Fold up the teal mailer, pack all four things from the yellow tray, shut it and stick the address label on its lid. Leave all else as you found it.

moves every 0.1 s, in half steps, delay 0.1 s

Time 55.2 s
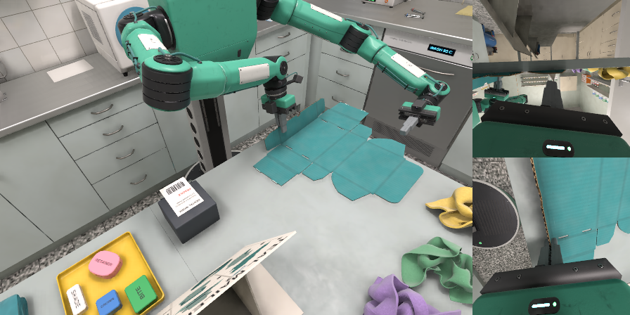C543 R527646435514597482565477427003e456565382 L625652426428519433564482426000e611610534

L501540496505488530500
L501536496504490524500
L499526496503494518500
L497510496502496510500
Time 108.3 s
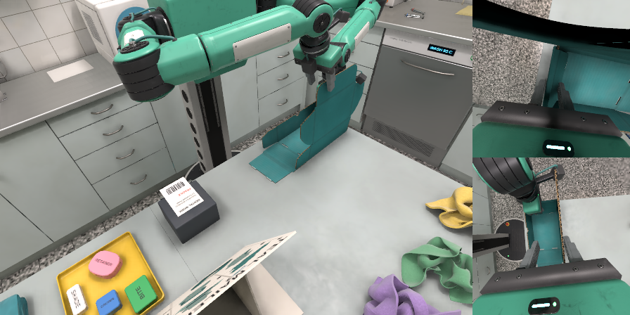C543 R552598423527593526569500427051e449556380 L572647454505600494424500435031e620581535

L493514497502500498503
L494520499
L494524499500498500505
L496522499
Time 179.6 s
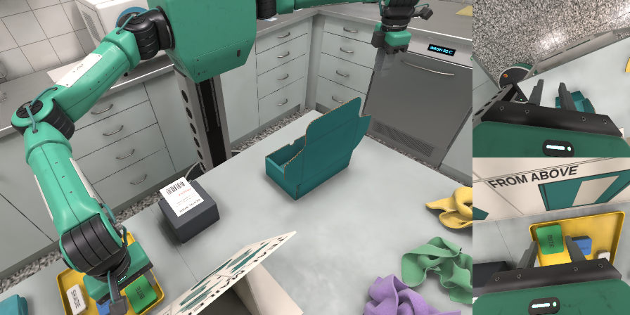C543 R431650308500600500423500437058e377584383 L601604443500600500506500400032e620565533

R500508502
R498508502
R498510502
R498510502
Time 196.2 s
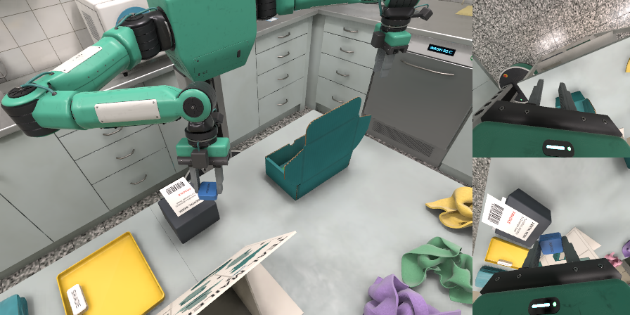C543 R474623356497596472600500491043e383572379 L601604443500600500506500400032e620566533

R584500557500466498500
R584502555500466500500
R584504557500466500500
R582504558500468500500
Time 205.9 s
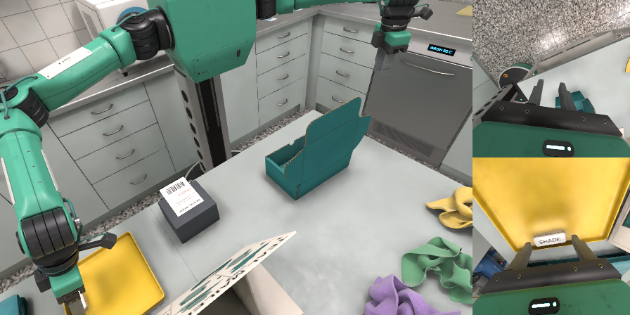C543 R395651306478596483562500422082e358578393 L601604443500600500506500400032e620565533

R498514502
R500504500
hold
hold
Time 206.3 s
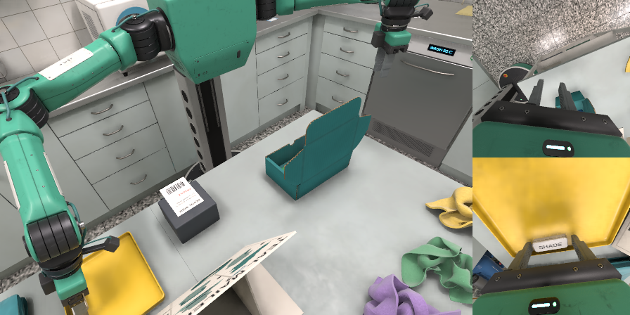C543 R395654306478596482562500422082e358578393 L601604443500600500506500400032e620565533

R499496504500500500489
hold
R500496502
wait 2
R500498502
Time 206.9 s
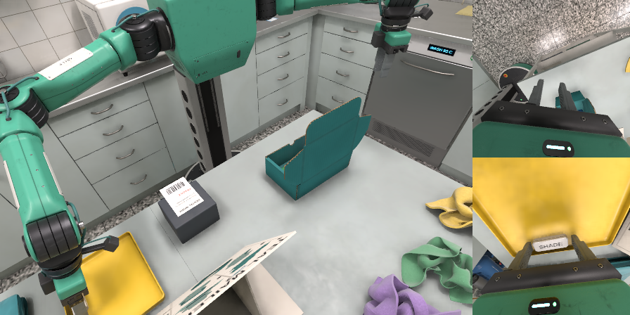C543 R395654306478596482563500422082e358578393 L601604443500600500506500400032e620565533

hold
hold
R500498502500500500491
hold
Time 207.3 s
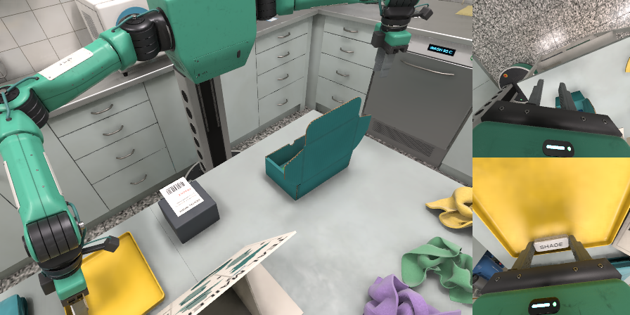C543 R395654306478596482563500422071e358578393 L601604443500600500506500400032e620565533

hold
hold
hold
R499496504500500500504
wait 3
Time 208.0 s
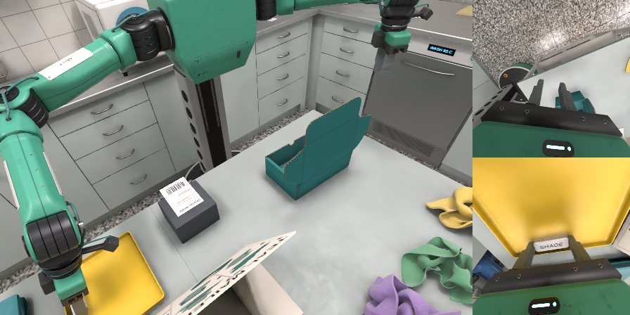C543 R395654306478596483562500422069e358578393 L601604443500600500506500400032e620565533

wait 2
R500476502
R502454502
R509428509500496500500
R521414519500492500500
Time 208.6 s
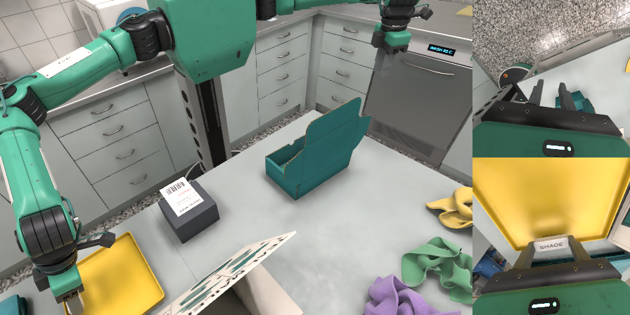C543 R395648307479596483563500422069e357577393 L601604443500600500506500400032e620565533

R538414532500490500500
R554430546500488500500
R567446554500484500500
R572460557502482500500
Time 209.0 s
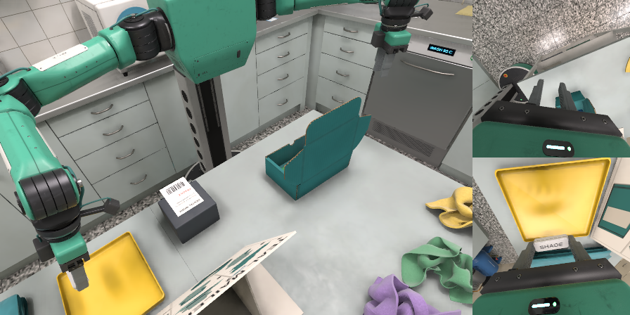C543 R404632314480596480569499428069e354573395 L601604443500600500506500400032e620565533

R575474561502478500500
R581480562500474500500
R583484562500474500500
R585484561502476500500e523494482
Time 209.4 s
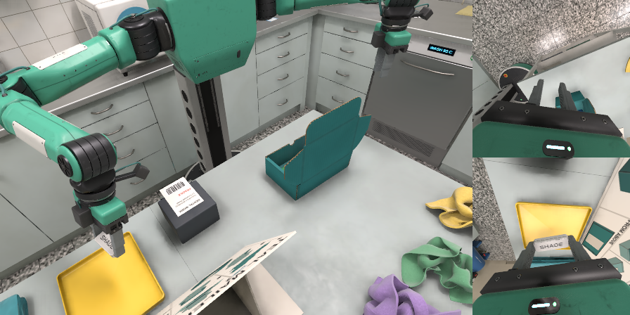C543 R421626326484596477581499441069e354572395 L601604443500600500506500400032e620565533

R584486559502476500500e527492479
R580486560500476500500
R577490563500476500500
R579492564500476500500
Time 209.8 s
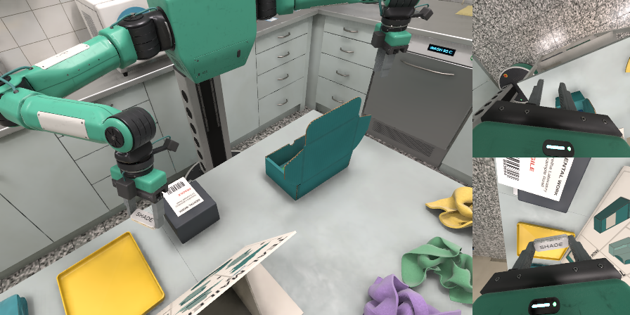C543 R439624339488596474590500457069e359571391 L601604443500600500506500400032e620565533

R580496560502476500500
R581498554502476500500
R581498554500476500500
R582498558500474498500
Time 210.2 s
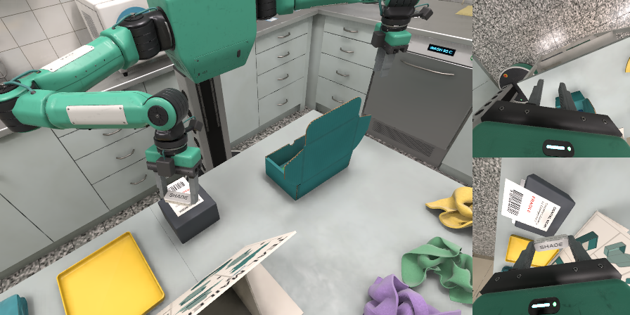C543 R457623351493596473597500474069e368572386 L601604443500600500506500400032e620565533

R584498557500474498500e562498472
R586498557500474500500
R585498553500474500500
R587500553500472500500
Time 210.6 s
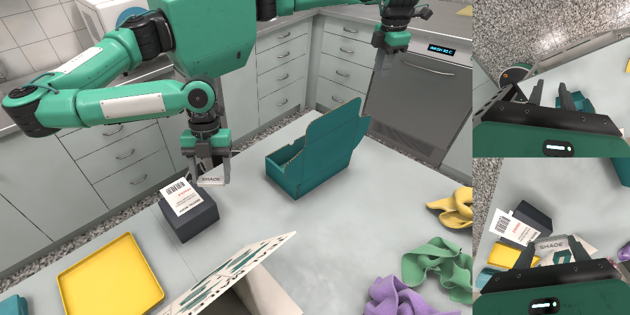C543 R476623363498596472600500493069e381572380 L601604443500600500506500400032e620566533

R583502554500474500500
R583498554500474500500
R587498551502474498500
R591498550502474498500
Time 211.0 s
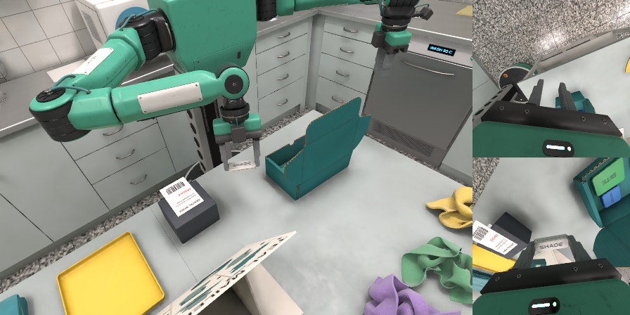C543 R495623374503596472599500514069e399573375 L601604443500600500506500400032e620566533

R589502549500472500500
R587504549500472500500
R585506547500478498500
R586506545500482498500
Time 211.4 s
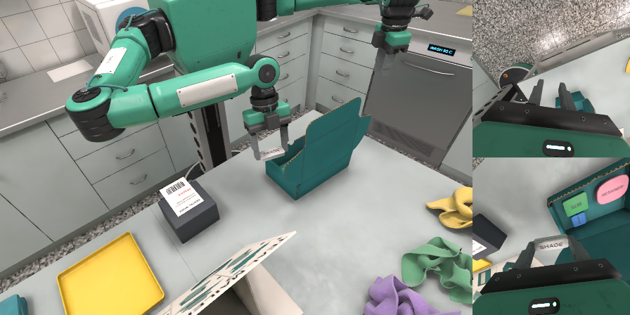C543 R515624385509596474594500533069e418574374 L601604443500600500506500400032e620566533

R588508545500484498500
R590510542500484498500
R589514540500482498500
R589522534500482500500
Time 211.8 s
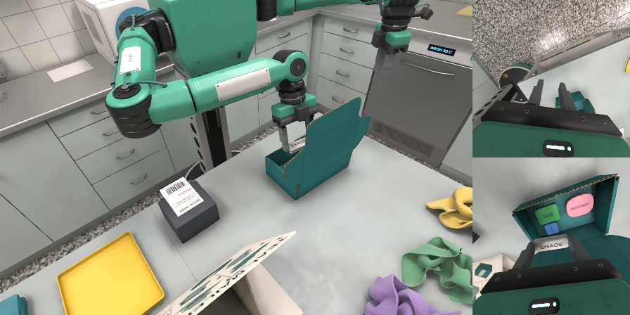C543 R535627394512596476590500544069e437575376 L601604443500600500506500400032e620566533

R578542520500484500500
R565562504500486498500
R541578489
R522586484
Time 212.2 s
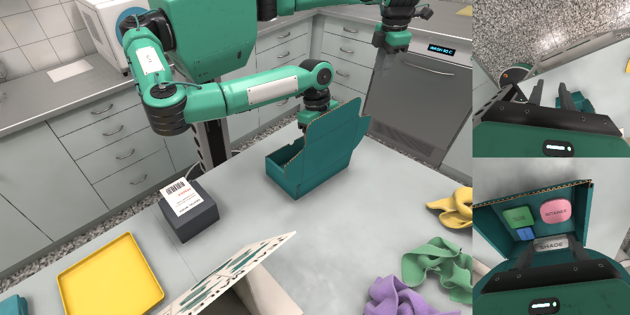C543 R551638397514596477584500554069e453580381 L601604444500600500506500400032e620566533

R508574489
R501554494
R498536498
R496524501
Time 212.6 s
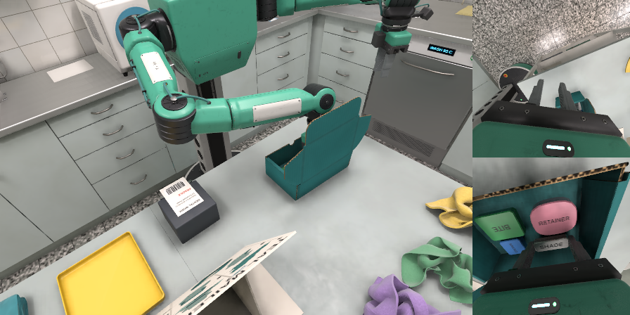C543 R554652395515596477584500554069e456588384 L601604443500600500506500400032e620566533

R496512501
hold
R496500499500498500500
hold
